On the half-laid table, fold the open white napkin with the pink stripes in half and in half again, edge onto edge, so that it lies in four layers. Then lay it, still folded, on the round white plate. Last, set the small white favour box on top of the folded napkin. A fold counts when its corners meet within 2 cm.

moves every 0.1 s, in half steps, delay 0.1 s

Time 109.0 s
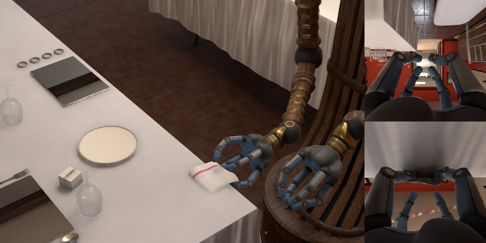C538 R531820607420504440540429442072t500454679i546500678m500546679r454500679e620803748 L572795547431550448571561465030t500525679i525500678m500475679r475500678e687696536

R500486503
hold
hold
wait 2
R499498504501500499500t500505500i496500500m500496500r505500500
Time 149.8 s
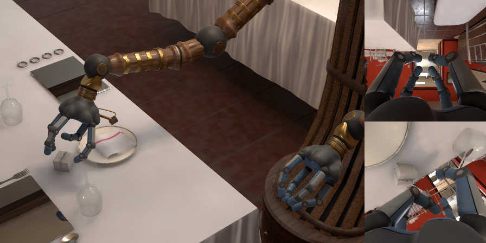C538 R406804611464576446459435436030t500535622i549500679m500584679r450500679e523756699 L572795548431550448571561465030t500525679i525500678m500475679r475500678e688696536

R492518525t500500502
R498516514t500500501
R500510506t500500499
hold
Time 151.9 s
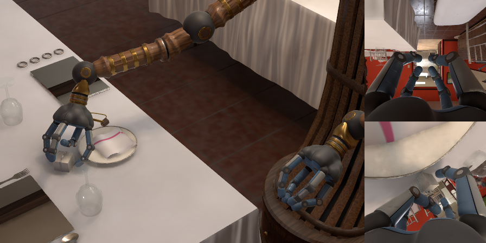C538 R402818619477573436476432431030t500535621i549500679m500584679r450500679e513746705 L572795548431550448571561465030t500525679i525500678m500475679r475500678e688696536

Rt500500502
R506496502t500500501
hold
R506496502t500500499
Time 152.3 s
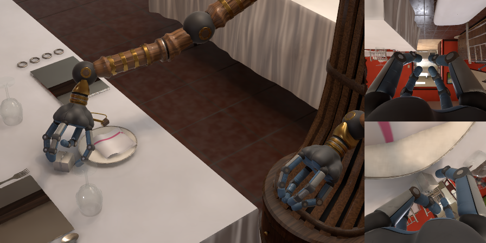C538 R403818619477573436476432431030t500535623i549500679m500584679r450500679e513746705 L572795548431550448571561465030t500525679i525500678m500475679r475500678e688696536

hold
hold
hold
Rt500500501i495500501r505500501
hold
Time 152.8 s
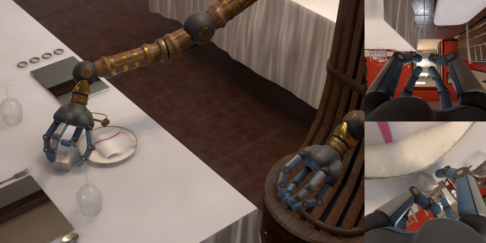C538 R403818619477573436476432431030t500535622i549500679m500584679r450500679e514746705 L572795548431550448571561465030t500525679i525500678m500475679r475500678e688696536

Rt500500499i495500502r505500502
Rt500500499i494500501r506500501
Ri494500501r506500501
Ri494500501r506500501
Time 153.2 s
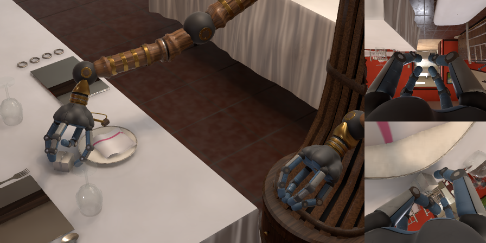C538 R403818619477573436476432431030t500535621i544500681m500584679r456500681e514746705 L572795548431550448571561465030t500525679i525500678m500475679r475500678e688696536

Ri494500501r506500501
Rt500500502i494500501r506500501
Rt500500501i494500501r506500501
Rt500500499i493500500r506500501
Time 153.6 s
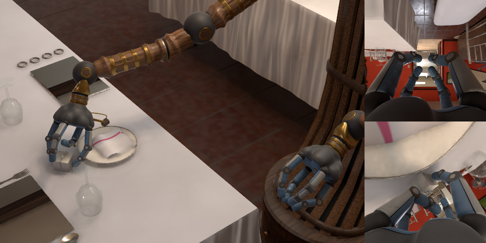C538 R403818619477573436476432431030t500535622i536500682m500584679r463500682e514746705 L572795548431550448571561465030t500525679i525500678m500475679r475500678e688696536

Rt500500499i492500499r507500500
Ri490501498r508500499
Ri490501497r510500497
hold
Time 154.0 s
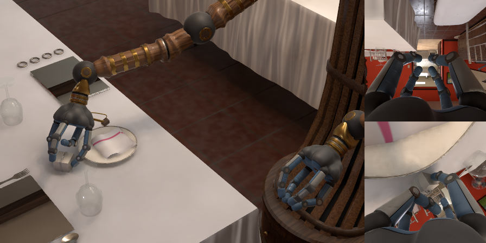C538 R403818619477573436476432431030t500535622i533500684m500584679r466500684e514747705 L572795548431550448571561465030t500525679i525500678m500475679r475500678e688696536

Rt500500502
Rt500500501
Rt500500499i490500496
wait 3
R504482504
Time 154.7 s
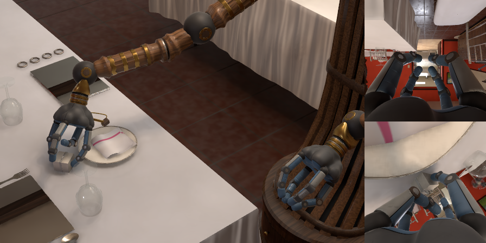C538 R403818619477573436476432431030t500535621i533500684m500584679r466500684e514747705 L572795548431550448571561465030t500525679i525500678m500475679r475500678e688697536

R504464504
R507448507
R513436509
R525438517499502501500
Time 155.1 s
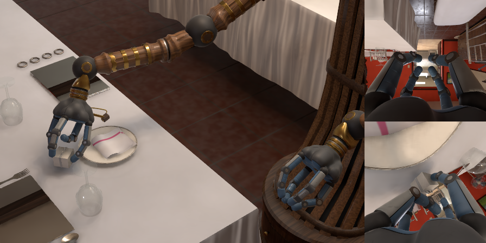C538 R403811620477573436476432431030t500535622i533500684m500584679r466500684e516751706 L572795548431550448571561465030t500525679i525500678m500475679r475500678e688696536

R535440523497504500500
R546458530499510499500
R551476532499520499500
R557490535499524499500
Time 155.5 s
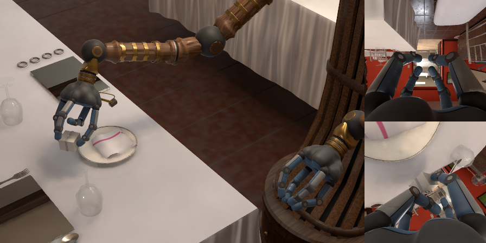C538 R410799624474573437473431433030t500535621i533500684m500584679r466500684e525764709 L572794548431550448571561465030t500525679i525500678m500475679r475500678e688696536

R565494539500530500500
R573496544500538500500
R578502545499540499500
R575506548500540497500
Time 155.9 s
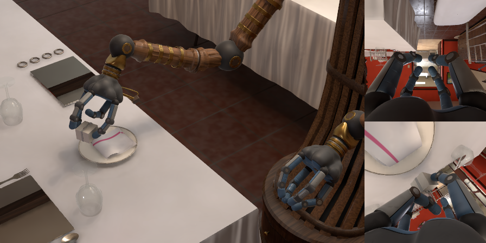C538 R424797633459573445457431441030t500535621i533500684m500584679r466500684e543781713 L572795548431550448571561465030t500525679i525500678m500475679r475500678e688696536

R560518538501530499500
R538534526500518500500
R522546517
R515548513
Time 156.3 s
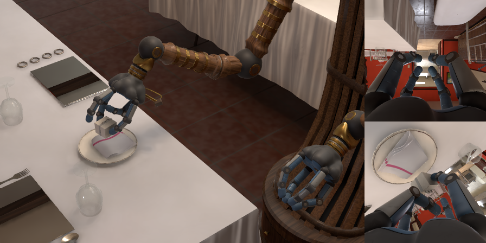C538 R437801641448573455445431453030t500535621i533500684m500584679r466500684e558792718 L572795548431550448571561465030t500525679i525500678m500475679r475500678e688697536

R513542512
R512534511
R507522507
hold
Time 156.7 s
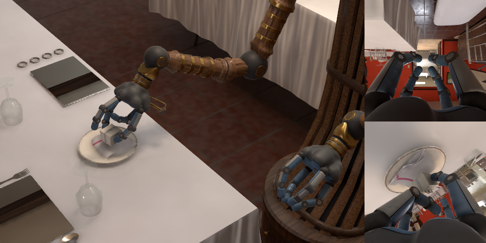C538 R440811643448573455444431453030t500535621i533500684m500584679r466500684e564795721 L572795548431550448571561465030t500525679i525500678m500475679r475500678e688697536

hold
hold
hold
hold
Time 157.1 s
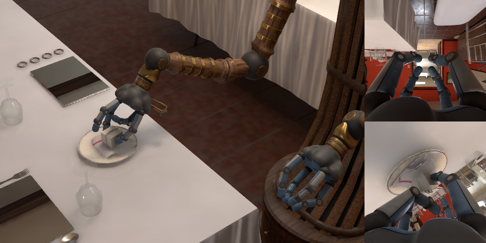C538 R440812644448573455444431453030t500535622i533500684m500584679r466500684e564795721 L572795547431550448571561465030t500525679i525500678m500475679r475500678e688697536

R497500503
hold
hold
hold
hold
